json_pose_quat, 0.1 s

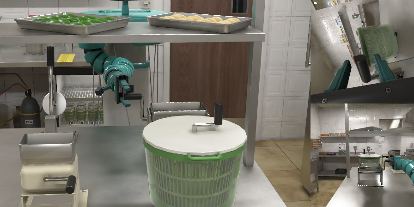R 961 -17 1124, 98 20 -7, -7 0 -100, 50. Camera 2622 -53 1612, -95 8 -30, 8 100 0
{"arm": {"position": [0.961, -0.017, 1.124], "rotation": [0.532, -0.564, 0.466, -0.426], "gripper": 0.050}}

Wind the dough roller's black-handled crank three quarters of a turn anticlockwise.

{"arm": {"position": [0.951, -0.019, 1.125], "gripper": 0.090}}
